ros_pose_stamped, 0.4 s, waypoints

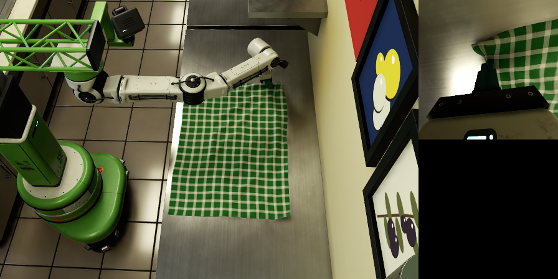R 1003 237 924, 25 3 -97, 3 -100 -2, 2. Camera 871 -966 2339, -7 54 -84, 100 6 -5
pose: {position: {x: 1.0031, y: 0.2371, z: 0.9236}, orientation: {x: -0.992, y: -0.014, z: -0.124, w: 0.013}}
gripper: {position: 0.0024}

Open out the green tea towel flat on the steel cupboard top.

pose: {position: {x: 1.0036, y: 0.2371, z: 0.9226}, orientation: {x: -0.992, y: -0.014, z: -0.125, w: 0.013}}
gripper: {position: 0.0244}
